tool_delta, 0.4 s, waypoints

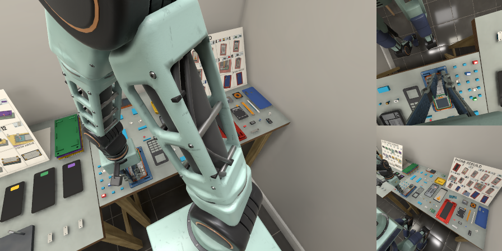R -198 609 247, 0 100 0, -90 0 -43, 14. Base. Camera 660, 0 78 62, 100 0 0

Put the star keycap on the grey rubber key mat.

R500500503500500500496 B500500500
